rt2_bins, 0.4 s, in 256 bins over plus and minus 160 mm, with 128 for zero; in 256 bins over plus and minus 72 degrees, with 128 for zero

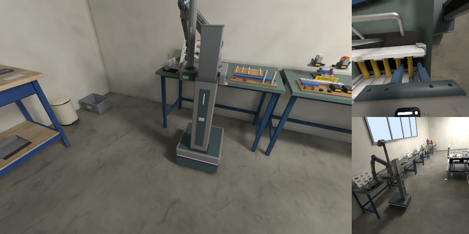R 309 253 70, 0 1 -100, -100 8 0, 36. Base. Camera -1295 -133 569, 78 26 -57, 31 -95 0

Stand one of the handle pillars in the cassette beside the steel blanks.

0 132 120 201 128 128 130 171 128 128 128
